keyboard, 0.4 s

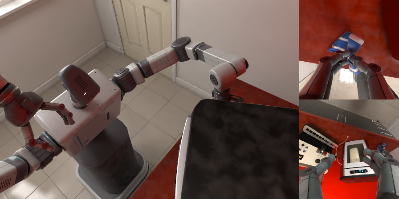R -301 506 299, 47 87 -18, 36 0 93, 69, tips 0 -44 146, 12 43 146, -12 43 147. L 252 821 551, 18 98 -4, -57 7 -82, 0, tips 0 8 146, 12 -5 147, -12 -5 147. Camera 1868, -7 78 62, 100 9 0

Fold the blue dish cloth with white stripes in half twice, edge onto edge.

L> d28 r50 w34 k3 q12 l1
